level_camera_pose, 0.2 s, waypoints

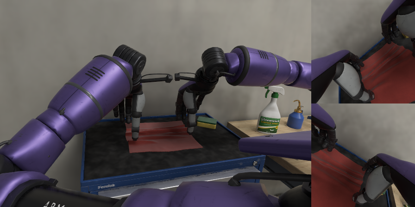R 160 382 881, -1 100 0, -17 0 99, 122, tips 26 11 218, 36 158 220, 7 160 219, -22 160 213, -48 166 187. L -74 383 811, 2 100 1, 17 0 -99, 130, tips 26 -6 218, 37 -162 220, 7 -162 219, -22 -163 213, -49 -165 188. Camera 431, 2 32 95, 100 -5 0
R540596470499600500483500599122t500500500i500500500m500500500r500500500l500500500 L481596453502600501517500401130t500500500i500500500m500500500r500500500l500500500

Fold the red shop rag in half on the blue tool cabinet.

R540596472498600500483499599117t500499499i500499500m500497500l500499501 L481597453501600501517501401133t500503500m500499500l500499500
